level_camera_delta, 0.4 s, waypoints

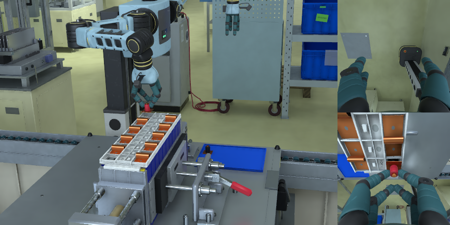R -85 485 1521, 7 97 25, -97 0 25, 13, tips 18 -14 130, 19 15 131, -19 7 130, -19 -5 130. L 304 397 2350, 0 100 0, -25 0 -97, 112, tips 19 66 131, 19 -66 131, -19 -66 131, -19 66 131. Base. Camera 734, -1 33 94, 100 3 0

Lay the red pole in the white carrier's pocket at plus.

R500507501500498500488t500508497i500487495m500489495r500511495 L500500500500500500500 B500500500
